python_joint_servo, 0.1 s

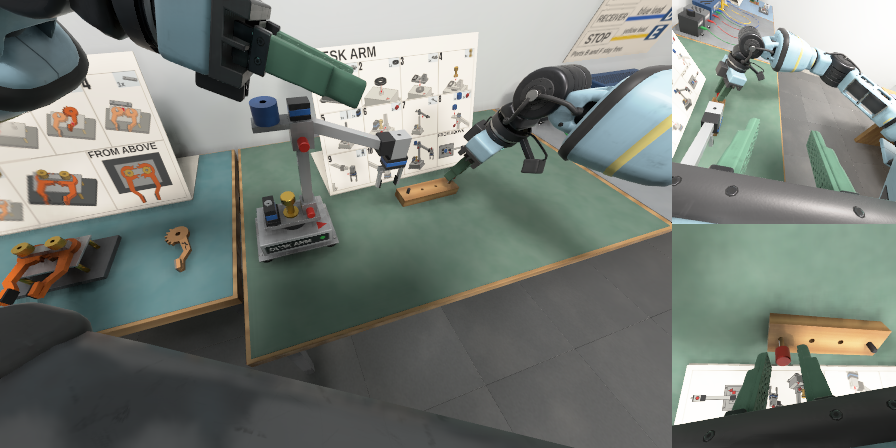R joints 126 31 -92 67 -83 71 -13, 692 -181 57, 22 26 -94, -76 65 0, 30. L joints 127 52 -62 124 111 -47 10, 440 52 321, 21 -89 -39, -94 -30 16, 53. Torso joints 308. Base. Head 11 52. Camera 218 14 400, 61 12 -79, 19 -98 0
right.servo_j([2.194, 0.534, -1.602, 1.177, -1.456, 1.234, -0.228])
right.gripper.move(0.030)
left.servo_j([2.225, 0.916, -1.087, 2.160, 1.935, -0.821, 0.167])
left.gripper.move(0.053)
torso.move(0.308)
base.move(0.000, 0.000, 0.000)
head.move(0.194, 0.904)

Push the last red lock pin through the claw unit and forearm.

right.gripper.move(0.000)
head.move(0.191, 0.904)
